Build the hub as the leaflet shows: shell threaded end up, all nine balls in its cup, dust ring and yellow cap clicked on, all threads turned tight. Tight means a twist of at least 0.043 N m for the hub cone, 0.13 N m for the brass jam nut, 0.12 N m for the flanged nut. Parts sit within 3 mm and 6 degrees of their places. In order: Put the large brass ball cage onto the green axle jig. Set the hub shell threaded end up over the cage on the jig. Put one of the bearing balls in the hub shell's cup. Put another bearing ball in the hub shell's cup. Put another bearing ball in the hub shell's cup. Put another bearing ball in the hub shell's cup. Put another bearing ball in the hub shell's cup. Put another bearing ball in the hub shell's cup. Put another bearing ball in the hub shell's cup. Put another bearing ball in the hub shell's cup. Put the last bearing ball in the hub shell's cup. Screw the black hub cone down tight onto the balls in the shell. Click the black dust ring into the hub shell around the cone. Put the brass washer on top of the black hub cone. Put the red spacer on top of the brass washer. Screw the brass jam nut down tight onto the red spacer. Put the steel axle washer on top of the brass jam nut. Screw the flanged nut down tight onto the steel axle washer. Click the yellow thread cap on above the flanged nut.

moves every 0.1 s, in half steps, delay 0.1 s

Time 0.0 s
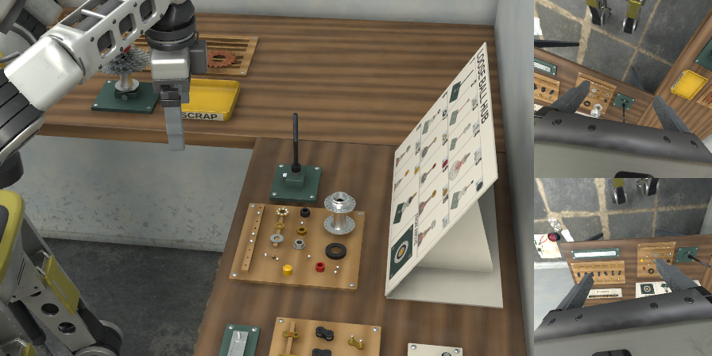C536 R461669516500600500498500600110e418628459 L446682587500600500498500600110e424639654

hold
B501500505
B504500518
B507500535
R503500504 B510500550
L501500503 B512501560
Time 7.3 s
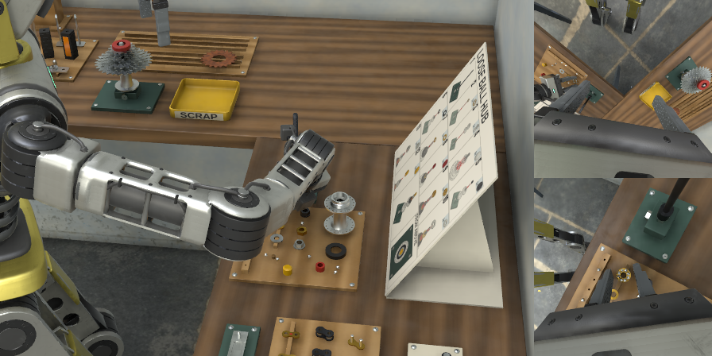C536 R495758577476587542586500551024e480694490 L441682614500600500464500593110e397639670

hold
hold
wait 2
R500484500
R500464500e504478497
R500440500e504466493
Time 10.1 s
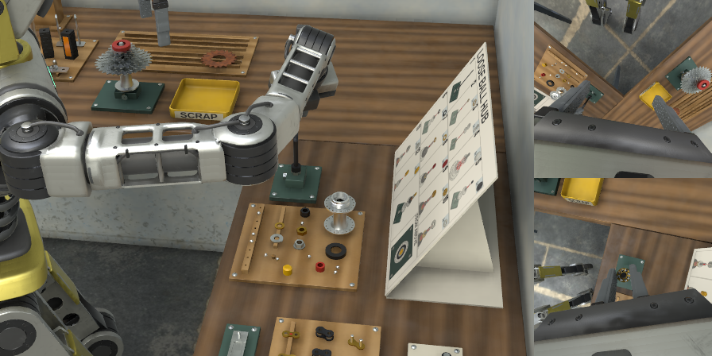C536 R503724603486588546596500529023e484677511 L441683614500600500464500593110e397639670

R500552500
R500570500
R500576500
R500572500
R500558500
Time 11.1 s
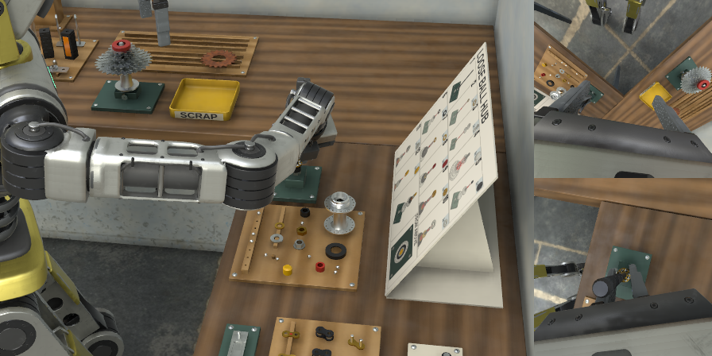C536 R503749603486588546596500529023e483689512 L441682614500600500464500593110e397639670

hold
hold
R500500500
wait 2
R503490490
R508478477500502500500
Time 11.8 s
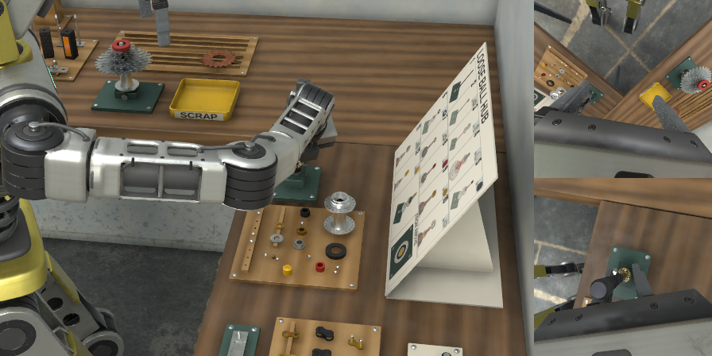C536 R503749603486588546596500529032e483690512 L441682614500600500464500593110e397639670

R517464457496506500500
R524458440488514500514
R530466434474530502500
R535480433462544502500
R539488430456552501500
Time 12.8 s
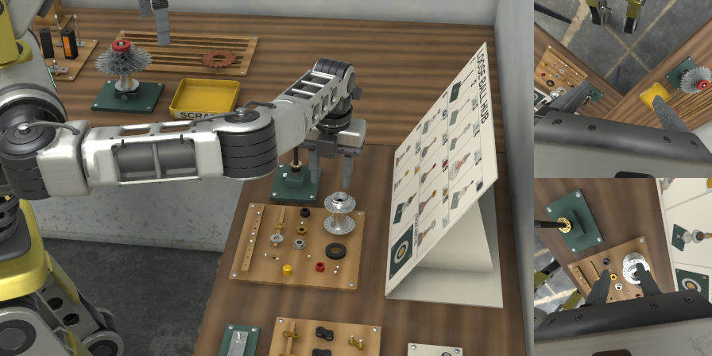C536 R519739571500600503595501469046e483673507 L441682614500600500464500593110e397639670

R516504475
R512506482500500500500
R506506490
R502502497
hold
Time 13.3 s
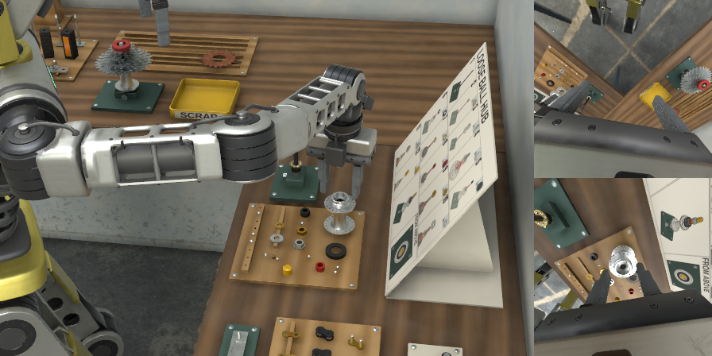C536 R522740566500600500594500467046e483673506 L441682614500600500464500593110e397639670

hold
R500512500
R500524500
R500526500
R499518502
R499512502
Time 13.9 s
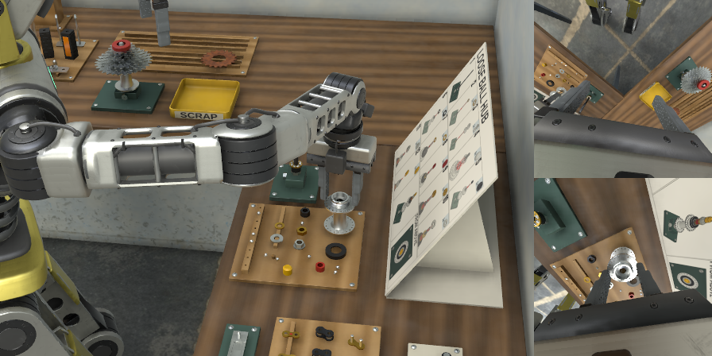C536 R522745566500600500594500467046e484675506 L441682614500600500464500593110e397639670

hold
hold
R500500500500500500482
hold
hold
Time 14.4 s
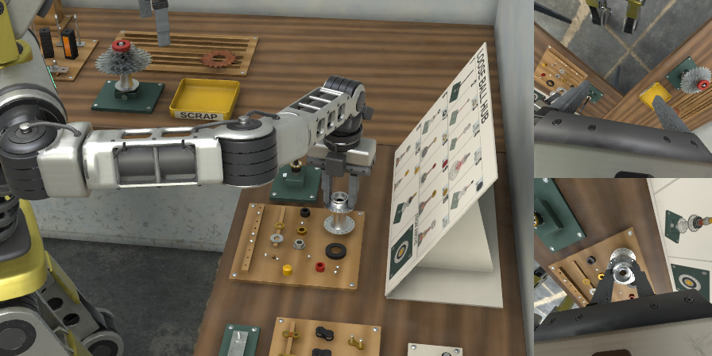C536 R522746566500600500594500467033e484676507 L441682614500600500464500593110e397639670

hold
R500500500500500500494
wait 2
R500482500500504500500
R500460500500512500500
R500434500500534500500
R498416503500556500500
R493406517500568500500
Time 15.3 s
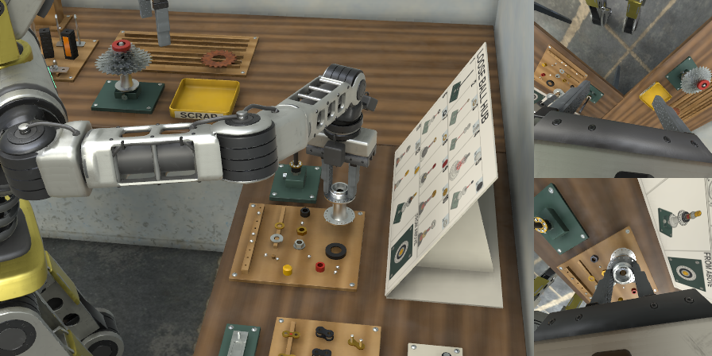C536 R522736566500600500587500450034e483670506 L441682614500600500464500593110e397639670

R482406533500572500500
R472418555498572499500
R463430571498572499500
R459438578500572500500
R458440580500570500500
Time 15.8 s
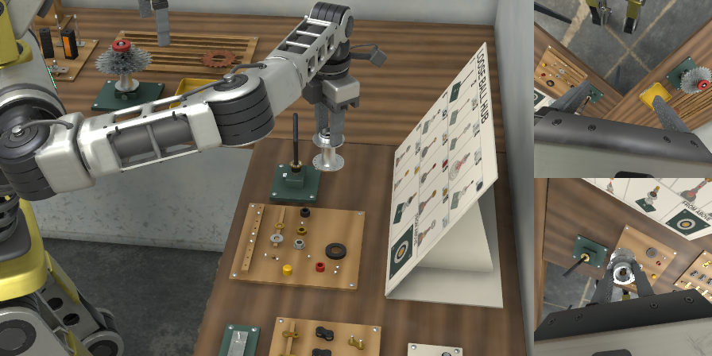C536 R515713579500600500537500407034e481659517 L441682614500600500464500593110e397639670

R458442580500562500500
R459448578500550500500
R466468566500530500500
R476492548500514500500
R487512527
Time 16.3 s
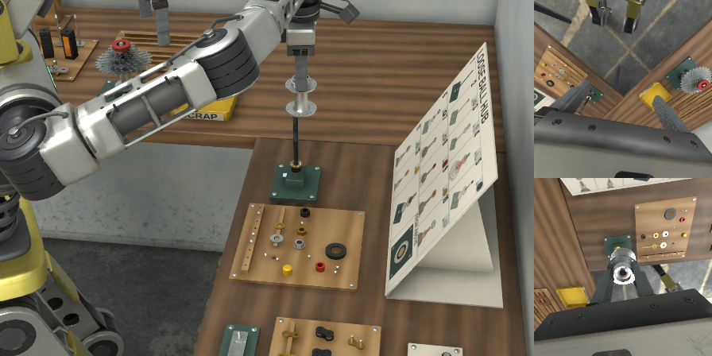C536 R504701599500600499493499400034e475654535 L441682614500600500464500593110e397639670

R493522512
R498516503
hold
hold
hold
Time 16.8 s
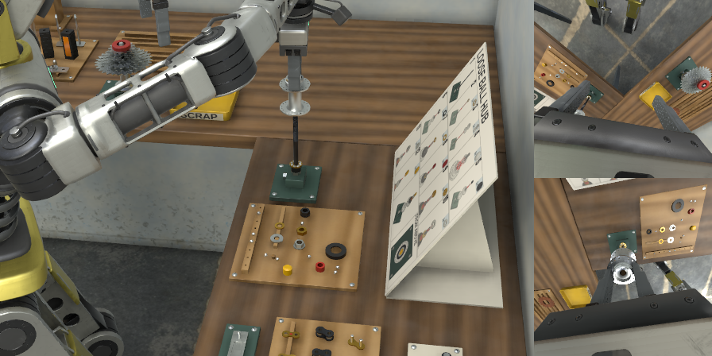C536 R503705602500600500492500400034e475655536 L441682614500600500464500593110e397639670

R500506500
R500514500
R500518500
R500518500e501502498
R500526500e501504494
R500536500
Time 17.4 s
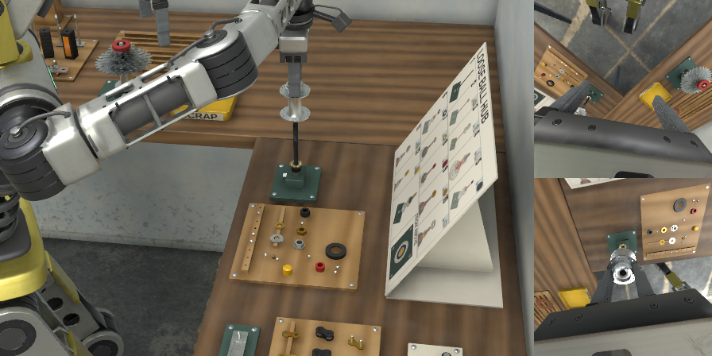C536 R503709602500600499492499400034e476657536 L441682614500600500464500593110e397639670

R500556500
R500570500
R500576500
R500572500
R500558500
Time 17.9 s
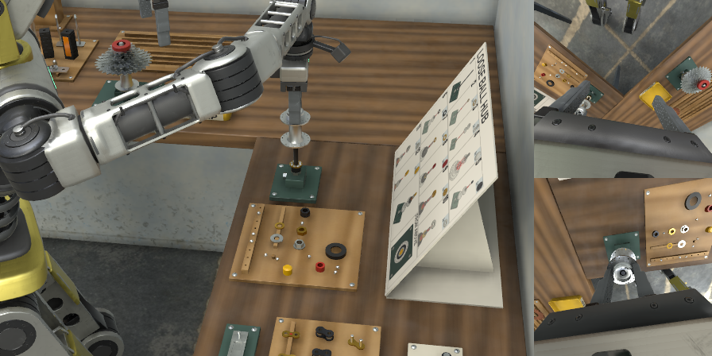C536 R503727602500600499492499400034e478665535 L441682614500600500464500593110e397639670

R500542500
R500526500
R498518499
R498510499
R500504500500500500510
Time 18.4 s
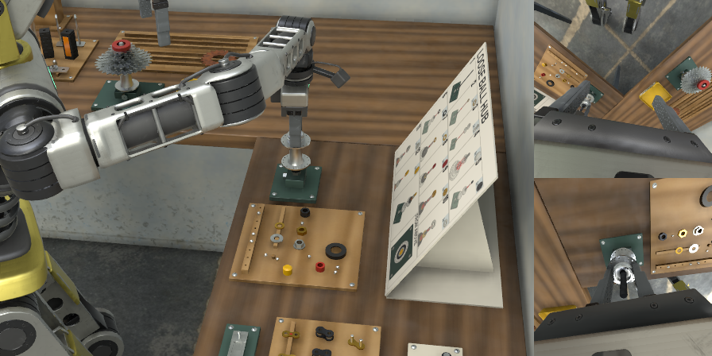C536 R503736602500600499492499400034e479669535 L441682614500600500464500593110e397639670

R500500500500500500508
R500500500
hold
hold
hold
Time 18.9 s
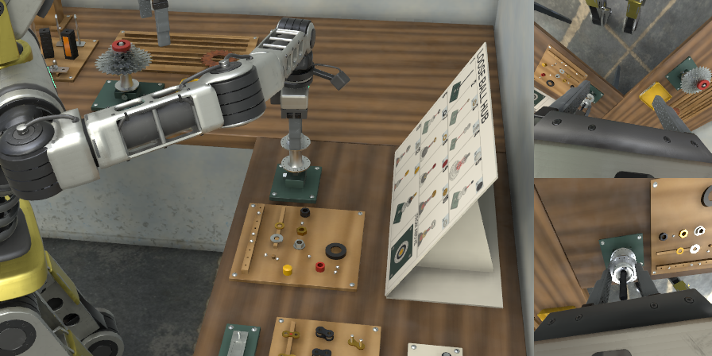C536 R503736602500600500492500400042e479669535 L441682614500600500464500593110e397639670

R513486498
R529470498500502500500
R544448490500506500500
R546440480500510500500
R514464455501516498500
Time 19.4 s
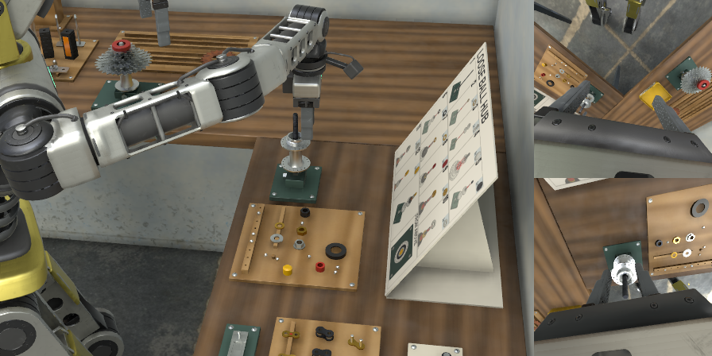C536 R510728600500600500489500401042e478668536 L441682614500600500464500593110e397639670

R473502433500522500471
R450534425500526500500
R441550429500526500500
R438560431500524500500
R438560431499524502500e503500433
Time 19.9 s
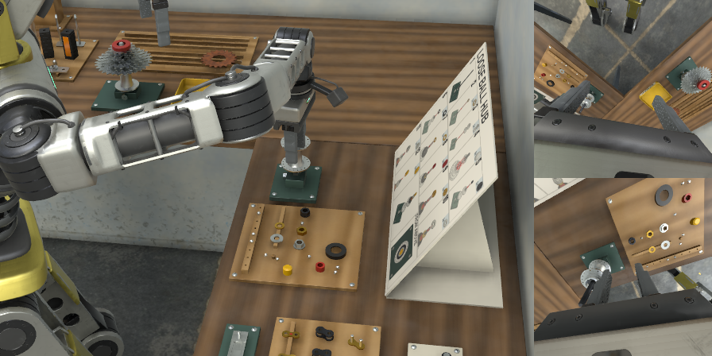C536 R501733583501600500468500405041e482663517 L441682614500600500464500593110e397639670

R438560431499524502500e500504438
R437558433499524502500e499512440
R443554439499516502500e498512451
R453548449500506500500
R469538465500502500500
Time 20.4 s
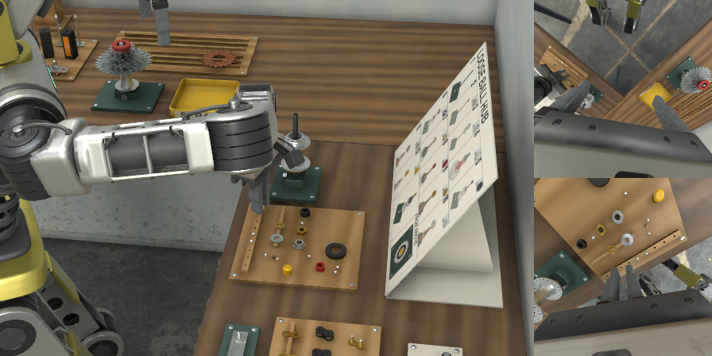C536 R484750564501600500451500413013e482666498 L441682614500600500464500593110e397639670

R482526479
R491514491
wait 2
R500500500
hold
R500508500
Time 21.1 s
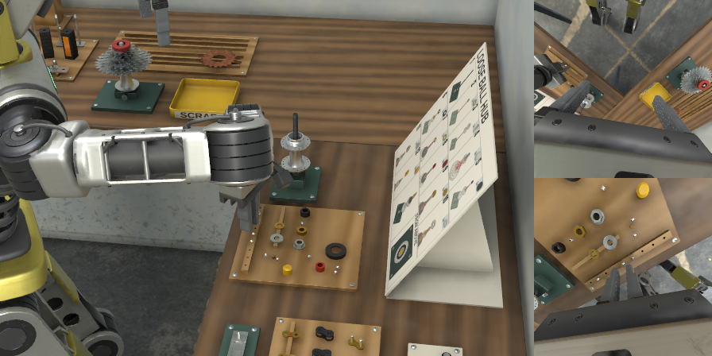C536 R481754561500600500451500413013e482668496 L441682614500600500464500593110e397639670

R499516497
R499518497
R498516499
hold
R500502500
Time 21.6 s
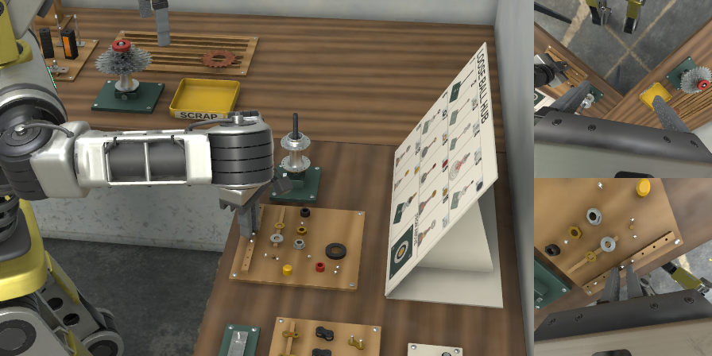C536 R481758561500600500451500413013e482670497 L441682614500600500464500593110e397639670

R502500501500500500493
hold
R500500500
hold
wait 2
R500486504
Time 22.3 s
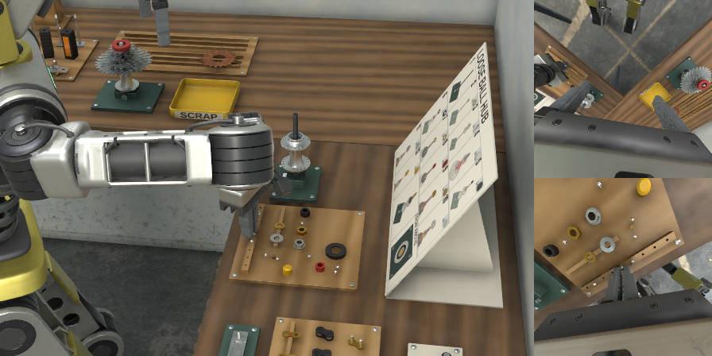C536 R481758561500600500451500413005e482670497 L441682614500600500464500593110e397639670

R503468511500504500500
R509450530500516500500
R512440548500528500500
R516436566500534500500
R519440577500536500500
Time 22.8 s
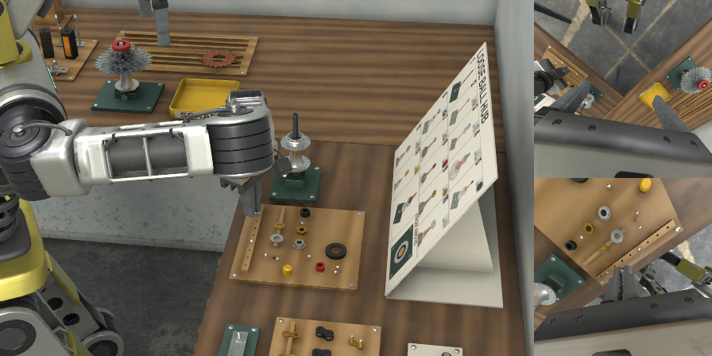C536 R483746569500600500439500421005e482664503 L441682614500600500464500593110e397639670

R521442582500538500500
R521442582500538500500
R522442581500538500500
R522442581500540500500
R523442582501542498500
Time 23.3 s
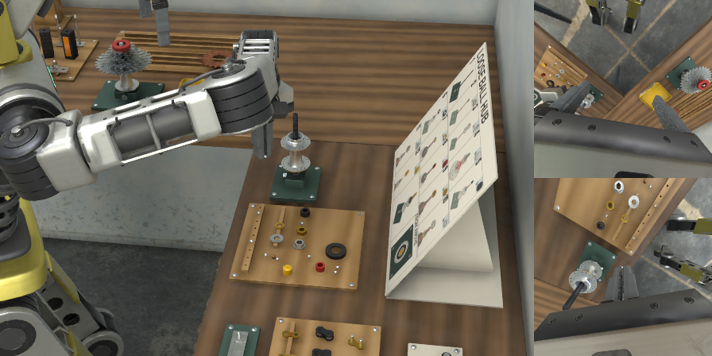C536 R489730591500600499415499448005e480659523 L441682614500600500464500593110e397639670

R528446577501542498500
R549460559500540500500
R567482540500536500500
R557520518503528499500
R533552502501518498500
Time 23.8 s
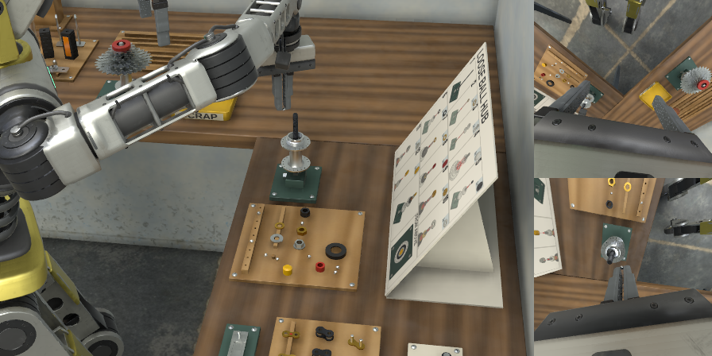C536 R501720607499600499402499482005e475661540 L441682614500600500464500593110e397639670

R515556497501510498500
R505544498
R502532497
R502524497
R501514498
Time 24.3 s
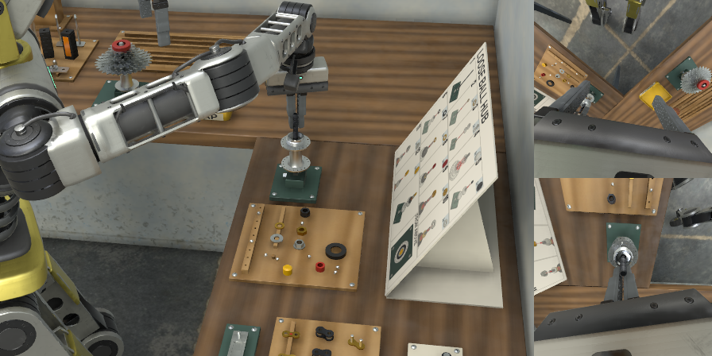C536 R504732606500600500401500488005e476667540 L441682614500600500464500593110e397639670

hold
hold
R500500500500500500510
R500500500500500500508
hold
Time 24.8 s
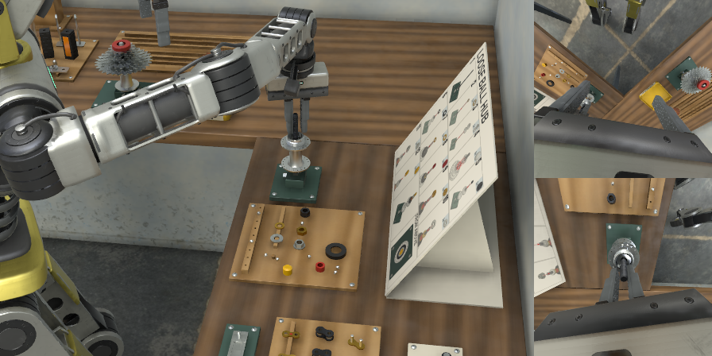C536 R504733606500600500401500488013e476667540 L441682614500600500464500593110e397639670

hold
R500496500
R500482500
R500462500
R498434499500498500500
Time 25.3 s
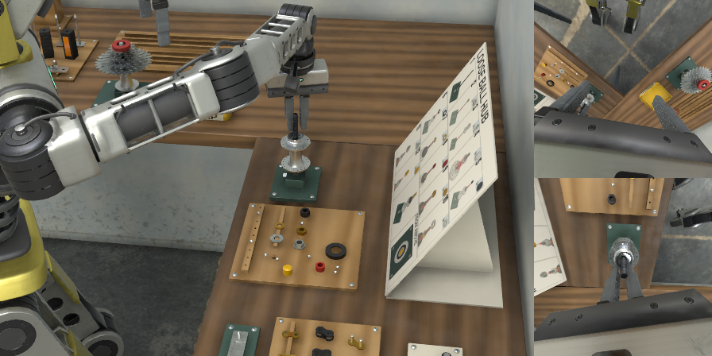C536 R504729606500600500401500488013e476665540 L441682614500600500464500593110e397639670

R496420491500496500500
R485444464500488500500
R471484436500482500500e518464426
R466524422500478500500e520478410
R464550421499478502500
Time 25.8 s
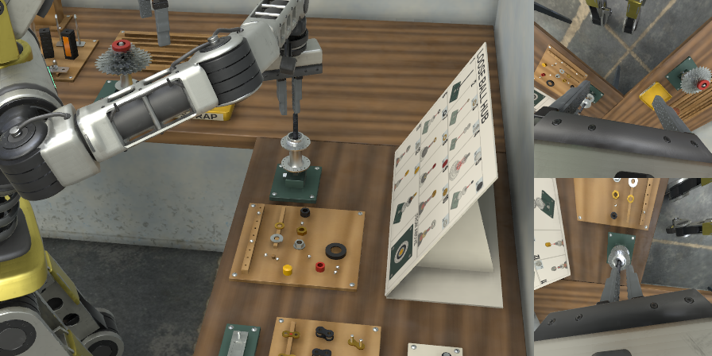C536 R499720594501600500403501476013e478656525 L441682614500600500464500593110e397639670

R463562422499478502500
R461564421499478502500
R462564420500478500500
R464562421500478500500
R464562421499480502500
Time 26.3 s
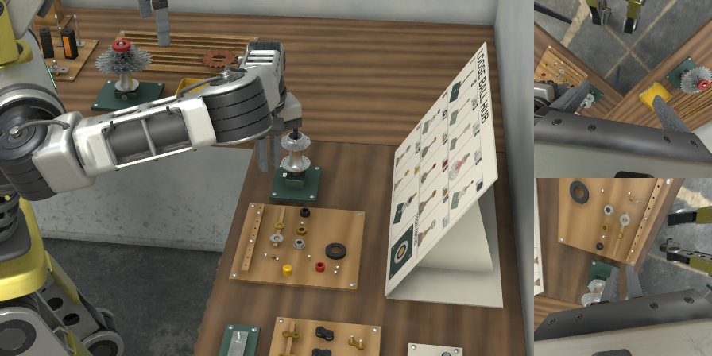C536 R490735575501600501409501458013e481659508 L441682614500600500464500593110e397639670

R465562423499484502500
R470558435500490500500
R476552448
R484542466
R493530484
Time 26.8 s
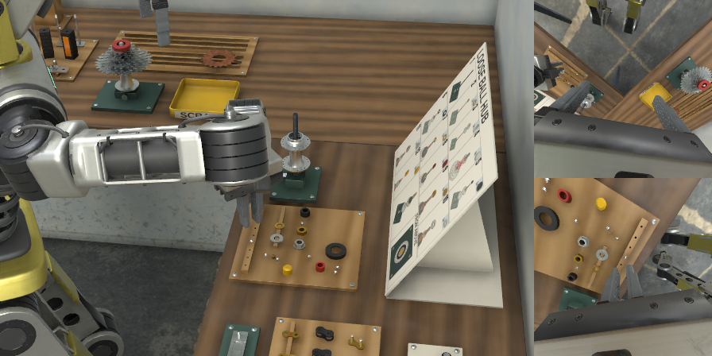C536 R481752557500600501414501449013e480666492 L441682614500600500464500593110e397639670

R497516496
hold
R500500500
hold
R500502500
R500508500
R500516500
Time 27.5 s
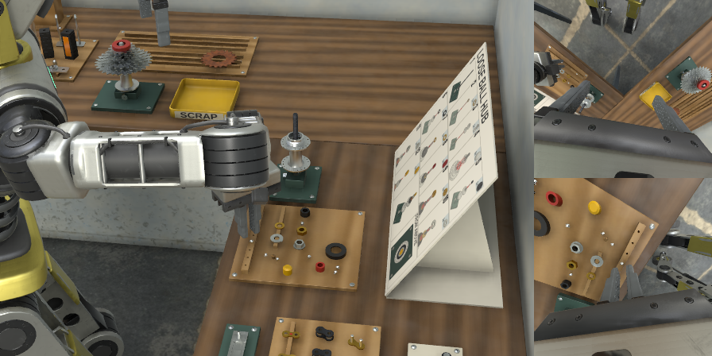C536 R481754556500600500414500450013e481667492 L441682614500600500464500593110e397639670

R500518500
R500514500
R500508500
hold
hold
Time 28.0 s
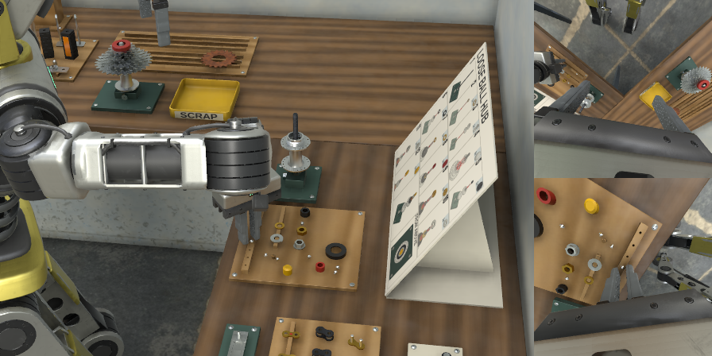C536 R481758556500600500414500450013e481669492 L441682614500600500464500593110e397639670

R500500500500500500493
hold
hold
hold
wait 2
R503486511500498500500
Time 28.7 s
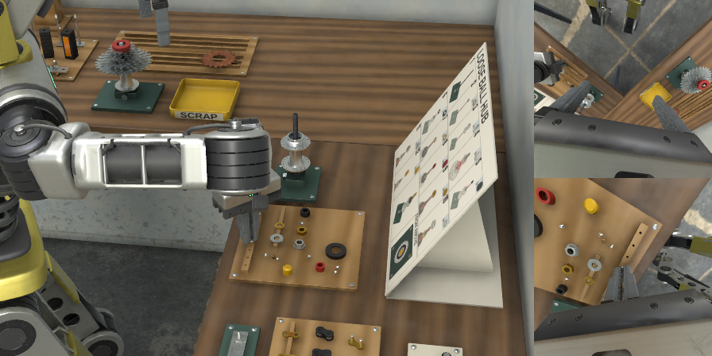C536 R481758556500600500414500450005e481669492 L441682614500600500464500593110e397639670

R506470526
R512460552500496500500e504474546
R518454574500494500500e506478567
R521452590500492500500
R521452594500492500500
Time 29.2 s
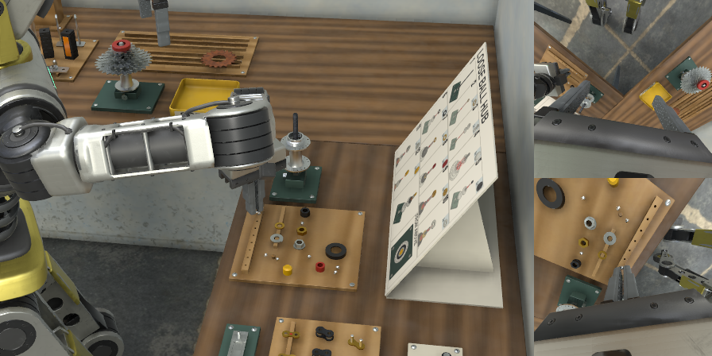C536 R485747572500600500416500446005e482664505 L441682614500600500464500593110e397639670

R522454597500494500500
R524452598500494500500
R525452596500494500500
R526454594501494498500
R531462584501494498500
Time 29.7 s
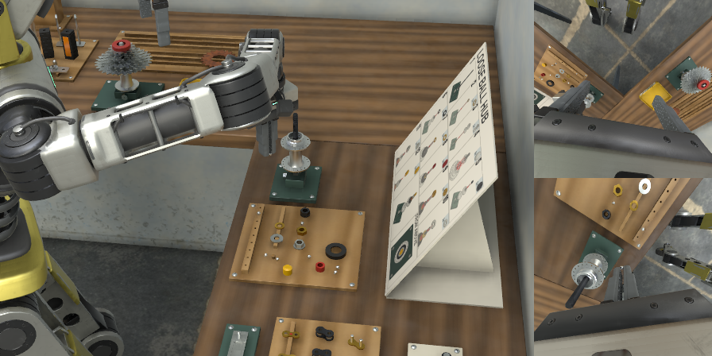C536 R491734598500600500420499441005e480663529 L441682614500600500464500593110e397639670

R537472569
R540490538
R538506510
R530514491
R518514487
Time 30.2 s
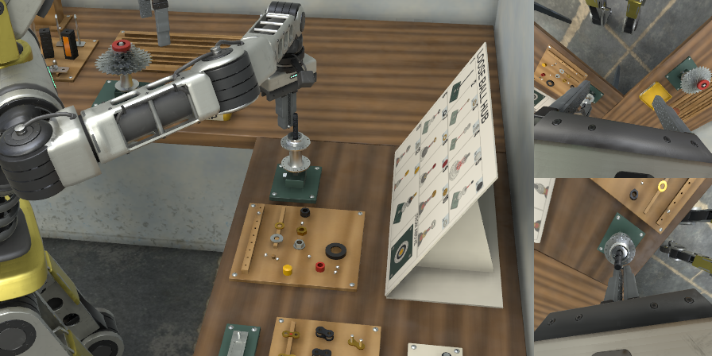C536 R500731607500600500421500439005e476666540 L441682614500600500464500593110e397639670

R509508491
R504504497
hold
R500500500
R500500500500500500510
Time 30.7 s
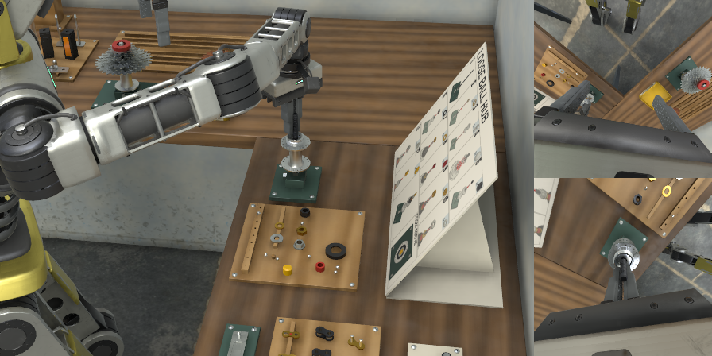C536 R502733606500600500420500439005e477667539 L441682614500600500464500593110e397639670

R500500500500500500508
hold
hold
R497498501
R491490509
